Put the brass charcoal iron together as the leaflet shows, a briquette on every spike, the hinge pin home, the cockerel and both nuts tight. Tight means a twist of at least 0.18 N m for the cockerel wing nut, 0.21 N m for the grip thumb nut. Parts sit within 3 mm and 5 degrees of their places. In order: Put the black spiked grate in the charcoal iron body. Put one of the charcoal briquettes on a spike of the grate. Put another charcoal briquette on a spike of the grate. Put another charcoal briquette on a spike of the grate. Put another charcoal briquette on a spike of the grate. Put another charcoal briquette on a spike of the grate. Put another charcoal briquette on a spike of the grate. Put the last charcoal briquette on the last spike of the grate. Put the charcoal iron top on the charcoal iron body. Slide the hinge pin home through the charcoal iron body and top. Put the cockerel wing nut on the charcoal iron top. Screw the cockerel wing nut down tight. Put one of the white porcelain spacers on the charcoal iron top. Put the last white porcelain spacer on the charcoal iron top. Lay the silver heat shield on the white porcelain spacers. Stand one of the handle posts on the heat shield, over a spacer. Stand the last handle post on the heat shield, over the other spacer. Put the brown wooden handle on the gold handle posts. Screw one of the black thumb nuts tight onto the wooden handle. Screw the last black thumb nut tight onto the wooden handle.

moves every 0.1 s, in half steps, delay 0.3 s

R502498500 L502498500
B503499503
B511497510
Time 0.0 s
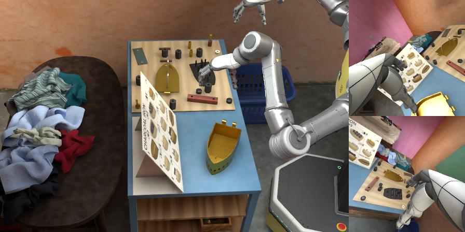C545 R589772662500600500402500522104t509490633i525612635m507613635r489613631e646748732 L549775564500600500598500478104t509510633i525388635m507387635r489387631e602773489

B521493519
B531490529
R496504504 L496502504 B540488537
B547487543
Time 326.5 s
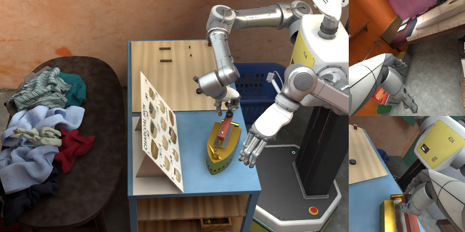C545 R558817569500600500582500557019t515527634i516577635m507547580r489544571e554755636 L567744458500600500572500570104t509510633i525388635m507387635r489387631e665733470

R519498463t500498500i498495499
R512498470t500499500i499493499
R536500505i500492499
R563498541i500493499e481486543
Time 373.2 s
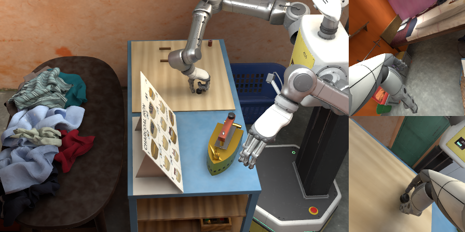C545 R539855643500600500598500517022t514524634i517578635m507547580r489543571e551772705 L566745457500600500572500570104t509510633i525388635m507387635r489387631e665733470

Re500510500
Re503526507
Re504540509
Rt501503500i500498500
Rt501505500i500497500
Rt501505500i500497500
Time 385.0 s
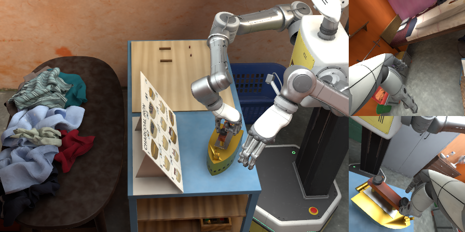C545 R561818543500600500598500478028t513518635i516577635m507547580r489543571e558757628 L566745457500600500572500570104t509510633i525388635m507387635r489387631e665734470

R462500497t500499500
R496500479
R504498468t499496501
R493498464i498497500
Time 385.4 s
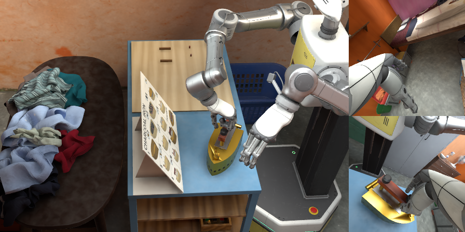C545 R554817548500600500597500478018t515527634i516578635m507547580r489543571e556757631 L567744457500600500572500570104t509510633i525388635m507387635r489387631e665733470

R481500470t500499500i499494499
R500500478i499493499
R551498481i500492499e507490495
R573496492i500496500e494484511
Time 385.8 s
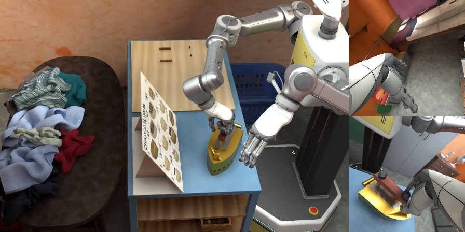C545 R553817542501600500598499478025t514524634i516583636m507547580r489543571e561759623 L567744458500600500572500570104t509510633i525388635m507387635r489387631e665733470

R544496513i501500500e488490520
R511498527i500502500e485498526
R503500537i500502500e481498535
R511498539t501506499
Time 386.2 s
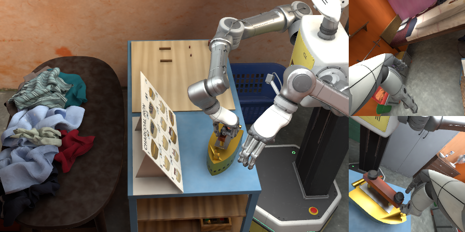C545 R559817538500600501598500478021t514524634i516576635m507547580r489543571e562758621 L566745457500600500572500570104t509510633i525388635m507387635r489387631e665733470

R524498535t501508499
R526498523t502510499
R518498510t502511499
Rt502511499
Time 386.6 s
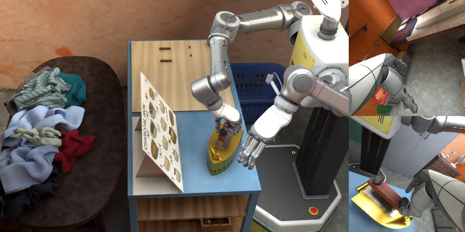C545 R561818543500600500598500478028t513518634i516577635m507547580r489543571e558756628 L566745457500600500572500570104t509510633i525388635m507387635r489387631e665734470

hold
Rt501508499
hold
R504496501
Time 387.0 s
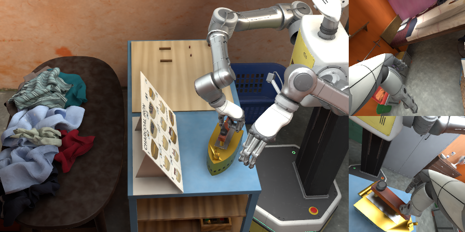C545 R563818546500600500597500478023t514522634i516578635m507547580r489543571e556755632 L566744458500600500572500570104t509510633i525388635m507387635r489387631e665733470

R474496507
R432498515e504514489
R435498510t500501500
R475500493t499496501
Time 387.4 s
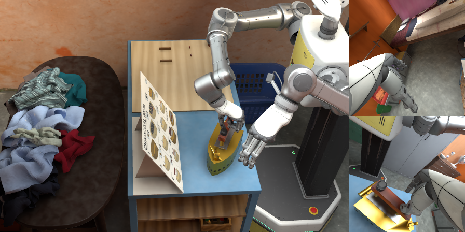C545 R563818546500600500597500477021t514525634i516578635m507547580r489543571e556755632 L566745458500600500572500570104t509510633i525388635m507387635r489387631e665734470

R503500476t499495501
R503498466t499495500
R490498466i499496500
R481500472
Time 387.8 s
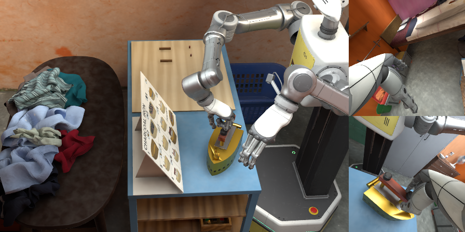C545 R553817547501600500598499478018t515529634i517579635m507547580r489543571e557758629 L566745457500600500572500570104t509510633i525388635m507387635r489387631e665733470

R512500478i500492499
R565498482i500492499e502488498
R568496497i500498499
R531496516i500501500
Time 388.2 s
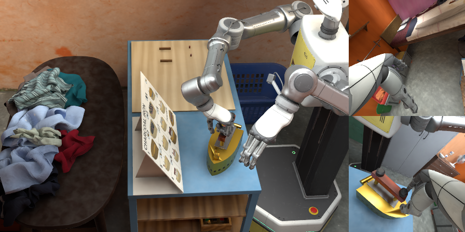C545 R552817540501600500598499478024t514524634i516582636m507547580r489543571e562760620 L567745457500600500572500570104t509510633i525388635m507387635r489387631e665733470

R504498531i500502500
R504500540
R517498540t501506500
R524496531t501508500
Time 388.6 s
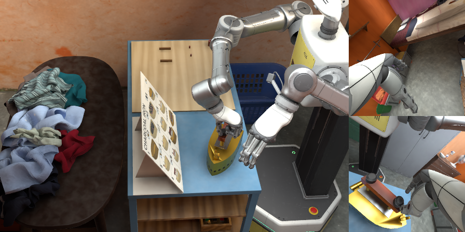C545 R561817539500600500598500478024t514521634i516576635m507547580r489543571e561757622 L567744457500600500572500570104t509510633i525388635m507387635r489387631e665733470

R493496525t502510500e494500509
R442498523t502510499e501508494
R437500510t501505499
R475500491t500498500
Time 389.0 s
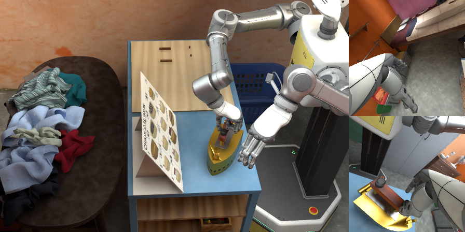C545 R562817545500600500598500478027t513518635i516577635m507547580r489543571e557756631 L566745458500600500572500570104t509510633i525388635m507387635r489387631e665733470

R503498476
R501498465i499499500
R488500465t500498500
R481500472i499494500
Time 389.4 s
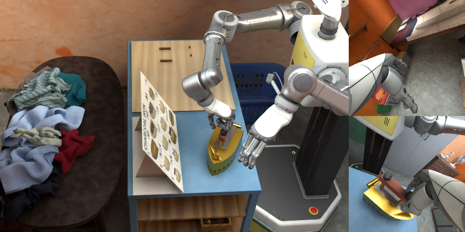C545 R553817547501600500598499478019t515527634i517579635m507547580r489543571e557757629 L566745457500600500572500570104t509510633i525388635m507387635r489387631e665733470

R514500478i499492500
R565498482i500492499e502488498
R568496497i500498499
R531496516i500501500
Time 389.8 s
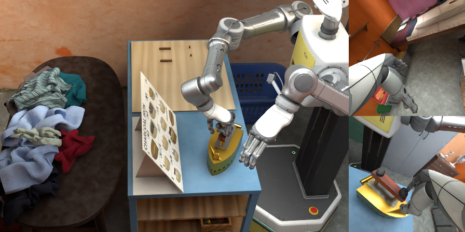C545 R552817540501600500598499478024t514524634i516582636m507547580r489543571e563760619 L567745457500600500572500570104t509510633i525388635m507387635r489387631e665733470

R504498531
R504498540t501504500
R515498540t501506500i500501500
R524498531t501508499
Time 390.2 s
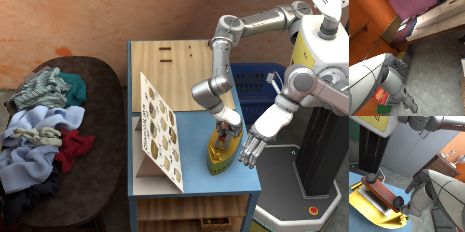C545 R561817539500600500598500478025t514520634i516576635m507547580r489543571e561757622 L567744457500600500572500570104t509510633i525388635m507387635r489387631e665733470

R493498525t502510499e495498513
R442498523t502510499e501510496
R437498510t501505500e508514481
R475500491t500499500
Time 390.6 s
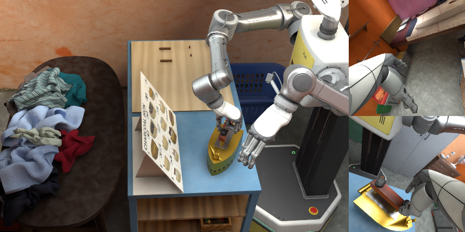C545 R562817545500600500597500478028t513518635i516578635m507547580r489543571e557756631 L566745458500600500572500570104t509510633i525388635m507387635r489387631e665733470

R503498476t499497500
R503498466i499498500
R491498464i499496499
R481500472t500499500i499494499
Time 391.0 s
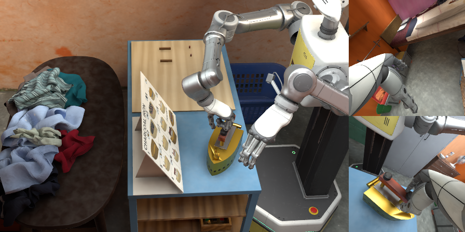C545 R553818547501600500598499478020t515527634i517580636m507547580r489543571e557757629 L566745457500600500572500570104t509510633i525388635m507387635r489387631e665733470

R514500480i500492499
R564498484i500492499e502488502
R568496497i500498500
R531496516i500502500
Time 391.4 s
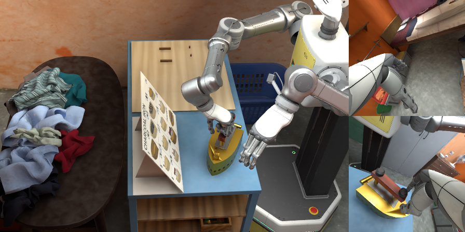C545 R552817540501600500598499478023t514524634i516582636m507547580r489543571e563760619 L567745457500600500572500570104t509510633i525388635m507387635r489387631e665733470

R506498530
R504498540
R515498540t501506500
R526498532t501508499
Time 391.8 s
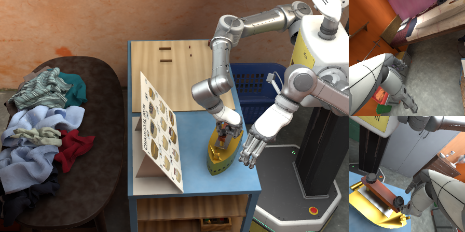C545 R561817539500600500598500478025t514520634i516576635m507547580r489543571e561757622 L567744457500600500572500570104t509510633i525388635m507387635r489387631e665734470

R525498519t502510499e495492515
Rt502510499
Rt502510499
R504498499
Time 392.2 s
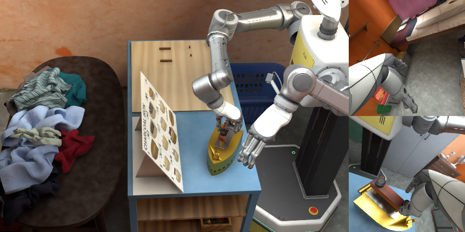C545 R562817546500600500597500478028t513518635i516577635m507547580r489543571e557756631 L566745458500600500572500570104t509510633i525388635m507387635r489387631e665734470

hold
hold
R462498509
R426498516
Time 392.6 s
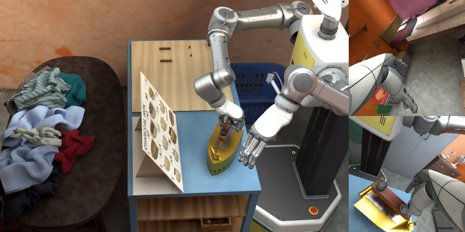C545 R563818546500600500597500477022t514524634i516577635m507547580r489543571e556755632 L566745457500600500572500570104t509510633i525388635m507387635r489387631e665733470

R442498505t500501500
R484498487t499496500
R503498472t499495500e525502454
R499498463i499498500
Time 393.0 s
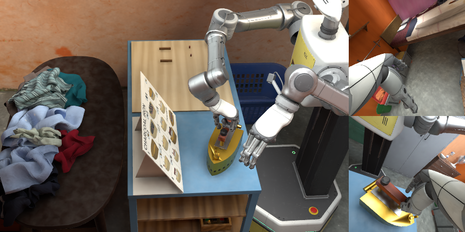C545 R556817548500600500597500478017t515529633i516578635m507547580r489543571e556757631 L567745457500600500572500570104t509510633i525388635m507387635r489387631e665733470

R486498467t500498501
R487500475i499493500
R528500481i500493499
R572498486i500493499e499486506
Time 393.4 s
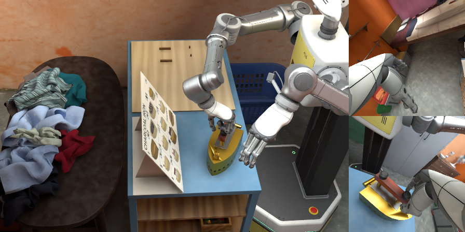C545 R554817543501600500598499478024t514525634i517583636m507547580r489543571e560758624 L567744458500600500572500570104t509510633i525388635m507387635r489387631e665734470

R558496503i500499500
R522496521i500502501
R504498533i500502500
R508498540t501504499
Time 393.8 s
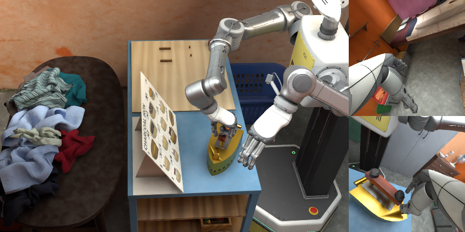C545 R558818538500600500598500478021t514524634i516576635m507547580r489543571e562758620 L566745457500600500572500570104t509510633i525388635m507387635r489387631e665734470

R519498538t501507499
R521496531t502509499
R479496524t502510498e496502509
R435498520t502509498e502514490
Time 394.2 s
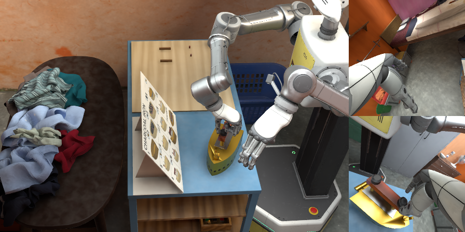C545 R560818542500600500598500478028t513517635i516577635m507547580r489543571e558756627 L566745457500600500572500570104t509510633i525388635m507387635r489387631e665734470

R446500506t500503499
R484500487t500498501
R503498472t499496501
R499498463i499499500
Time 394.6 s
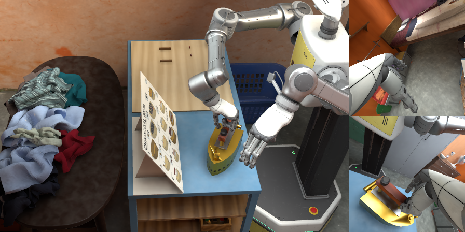C545 R556817548500600500598500478019t515527633i516577635m507547580r489543571e556756631 L567744457500600500572500570104t509510633i525388635m507387635r489387631e666733470

R486498467i499495500
R482498476
R506498489i500493499
R536498501i500493499e497488506
